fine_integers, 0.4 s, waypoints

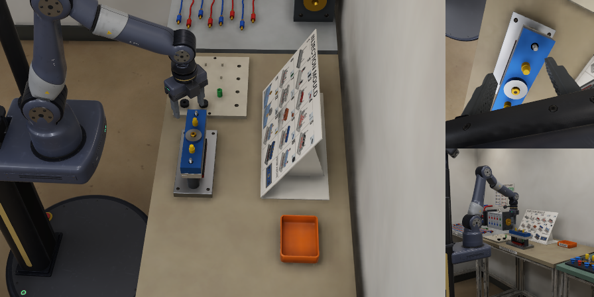R 452 39 182, 0 0 -100, 77 64 0, 70. Base. Camera 698 -1220 1523, -8 64 -77, 100 8 -4
45229,3932,18244,13340,28443,-14,6995,0,0,0

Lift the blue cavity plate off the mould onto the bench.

46690,-1769,18244,21716,22671,5,6994,19,-31,0
